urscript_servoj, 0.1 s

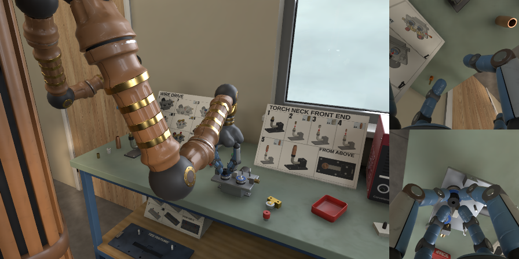R joints 55 17 -79 108 18 -110 31, 553 -144 108, 1 -1 -100, 100 -2 1, 28, tips 0 -24 179, 24 0 179, 0 24 178, -24 0 179. L joints 85 31 -69 102 32 -111 20, 538 548 165, 0 0 -100, -90 -44 0, 51, tips 0 35 179, 145 0 158, 0 -35 179, -145 0 158. Torso joints 581. Base. Camera -91 -793 606, 57 74 -35, 79 -61 -1
servoj([0.9624, 0.3020, -1.3796, 1.8863, 0.3069, -1.9203, 0.5441]) # right
rq_move(218) # right
set_thumb([0.000, -0.024, 0.179]) # right
set_index([0.024, 0.000, 0.179]) # right
set_middle([0.000, 0.024, 0.178]) # right
set_ring([-0.024, 0.000, 0.179]) # right
servoj([1.4791, 0.5481, -1.2092, 1.7827, 0.5510, -1.9351, 0.3443]) # left
rq_move(189) # left
set_thumb([0.000, 0.035, 0.179]) # left
set_index([0.145, 0.000, 0.158]) # left
set_middle([0.000, -0.035, 0.179]) # left
set_ring([-0.145, 0.000, 0.158]) # left
set_torso([0.581])
set_base([0.000, 0.000, 0.0000])

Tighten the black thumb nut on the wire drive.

servoj([0.9959, 0.4044, -1.4874, 1.8826, 0.4241, -1.8854, 0.1785]) # right
rq_move(217) # right
set_middle([0.000, 0.024, 0.179]) # right
set_index([0.146, 0.000, 0.158]) # left
set_ring([-0.146, 0.000, 0.158]) # left
set_base([0.000, 0.000, -0.0002])
